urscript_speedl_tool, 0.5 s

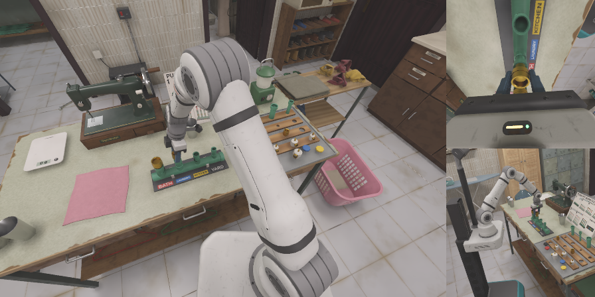R -202 668 488, -19 98 -10, 45 0 -89, 37. Camera 805, 0 78 62, 100 0 0

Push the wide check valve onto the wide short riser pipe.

speedl(in_tool([0.002, 0.000, 0.013, 0.00, 0.00, 0.00]), a=5)
rq_move(193)
